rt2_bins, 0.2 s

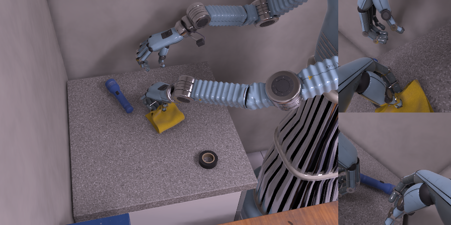R 604 -265 978, 0 0 -100, 100 0 0, 40, tips 16 61 127, 25 117 128, 7 117 127, -11 118 123, -27 120 107. L 608 -121 908, -6 9 -99, -49 86 11, 6, tips 16 -78 126, 25 -101 127, 6 -101 127, -11 -96 122, -27 -99 106. Camera 773 812 1935, -13 -65 -75, -98 20 0

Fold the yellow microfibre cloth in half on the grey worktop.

0 128 128 128 128 128 128 161 128 128 128 128 128 128 128 128 128 128 128 128 128 128 128 128 127 125 128 128 128 255 128 128 128 128 128 128 128 128 128 128 128 128 128 128 128
